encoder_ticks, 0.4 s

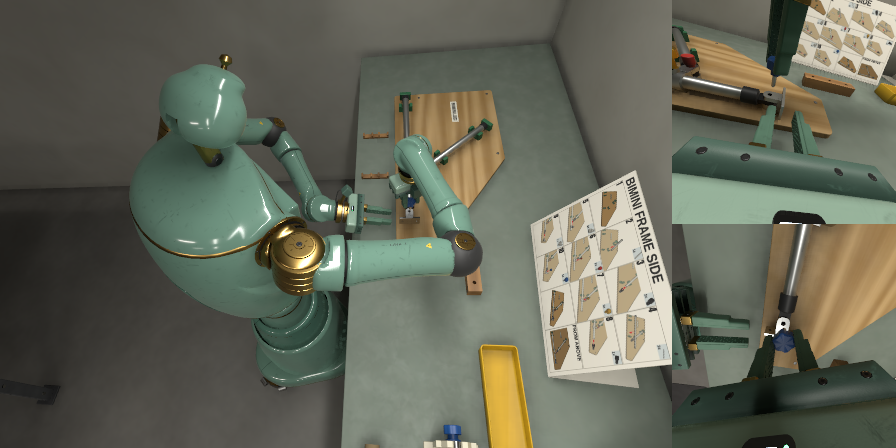R joints 80 40 -86 107 111 -107 -149, 444 -166 87, 0 0 -100, 94 -34 0, 27. L joints 57 12 -111 105 -17 -70 -64, 379 -136 41, 69 -68 -24, -70 -71 0, 24. Torso joints 372. Base. Camera -30 -585 1026, 25 47 -85, 75 -65 -14
2960,2499,1075,3263,3316,826,355,27,2695,2180,790,3243,1853,1252,1321,24,372,0,0,2048

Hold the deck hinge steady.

2948,2500,1080,3259,3306,837,344,17,2695,2180,790,3242,1854,1254,1321,24,372,0,0,2048
